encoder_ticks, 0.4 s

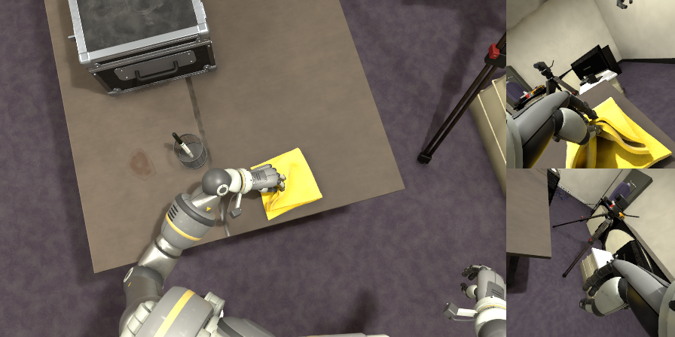R joints 120 85 -81 132 -120 66 -127, 630 -306 254, 0 0 -100, 100 0 0, 11, tips 12 28 105, 20 51 105, 5 51 105, -8 34 55, -18 33 50. L joints 37 23 -1 112 -118 63 148, 636 158 60, 12 -36 -93, -74 59 -32, 0, tips 16 -34 104, 21 -49 106, 3 -43 103, -8 -36 47, -18 -35 43. Torso joints 82. Camera 451 115 1181, 17 11 -98, 50 -87 -1
3418,3010,1132,3547,682,2796,606,11,12,28,105,20,51,105,5,51,105,-8,34,55,-18,33,50,2471,2308,2042,3323,704,2764,3736,0,16,-34,104,21,-49,106,3,-43,103,-8,-36,47,-18,-35,43,82

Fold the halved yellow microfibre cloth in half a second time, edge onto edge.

3418,3010,1131,3547,682,2796,606,11,12,27,105,20,51,105,5,51,105,-8,34,55,-18,32,50,2449,2301,2038,3361,618,2733,3740,0,17,-60,90,17,-32,99,4,-34,98,-9,-36,47,-18,-35,43,82
